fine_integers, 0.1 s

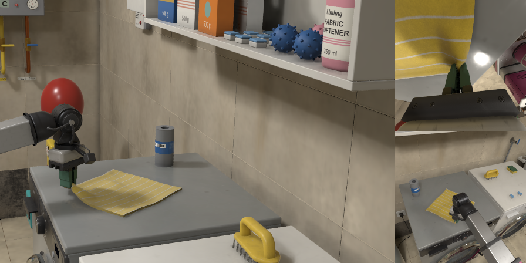R 407 591 886, 0 1 -100, -16 -99 -1, 5. Camera 1343 -769 1490, -36 89 -27, 92 39 4
40699,59051,88556,-31244,2549,-40,540

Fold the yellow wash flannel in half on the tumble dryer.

40741,59748,91215,-31231,2550,-41,417
